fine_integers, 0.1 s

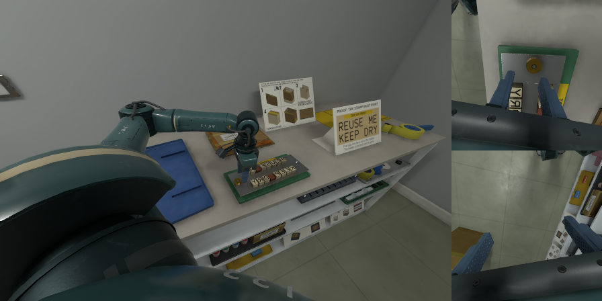R 306 -329 1148, 0 0 -100, 0 100 0, 110. L 412 285 953, 0 0 -100, 54 84 0, 38. Base. Head 44 38. Camera 91 60 1368, 57 55 -61, 70 -72 0
30599,-32891,114832,22,31411,-2,11000,41198,28531,95318,-8834,-30114,41,3794,0,0,0,7688,6618

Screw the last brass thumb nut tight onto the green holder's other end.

30602,-32890,114830,20,31414,-2,11000,41204,28538,95314,-8833,-30109,36,3794,1453,-2349,397,7662,6619
